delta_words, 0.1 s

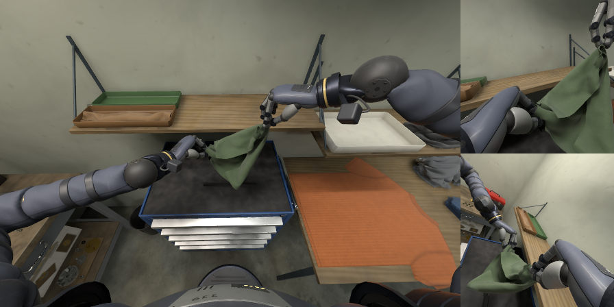R 101 261 341, -30 94 18, -81 -35 46, 0, tips 13 42 124, 22 47 125, 3 52 126, -13 47 121, -27 49 109. L -78 406 360, 63 72 29, -8 43 -90, 0, tips 12 -42 125, 20 -50 126, 5 -51 126, -13 -47 122, -27 -49 109. Base. Head 0 49. Camera 1646, 0 75 66, 100 0 0

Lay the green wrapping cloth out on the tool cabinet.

R right 12 down 20 away 3 cw 4 tipleft 2t503512497i499494498m501494497r500500500l500500500 L left 8 up 26 near 1 tipleft 7t506474489i500515494m500507497r500500500l500500500 B500500500 E500500
